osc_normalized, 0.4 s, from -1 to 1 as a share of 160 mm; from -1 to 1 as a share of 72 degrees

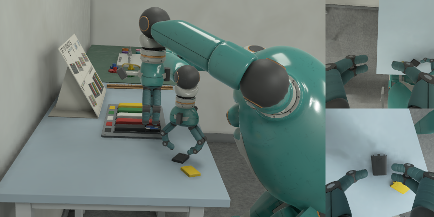R 317 132 27, 0 0 -100, -95 31 0, 47, tips 0 -33 130, 12 31 130, -12 31 130. L 387 379 201, 0 0 -100, 17 -98 0, 47, tips 0 33 130, 12 -31 131, -12 -32 131. Base. Camera 255 1369 537, 10 -95 -29, -99 -12 6

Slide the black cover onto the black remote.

[-0.001, -0.013, -0.119, 0.000, 0.000, 0.000, 0.25, 0.000, 0.004, -0.018, 0.000, 0.012, 0.000, 0.000, 0.012, 0.000, 0.000, 0.000, 0.000, 0.000, 0.000, 0.000, 0.24, 0.000, 0.000, 0.000, 0.000, 0.000, 0.000, 0.000, 0.000, 0.000, 0.000, 0.000, 0.000]
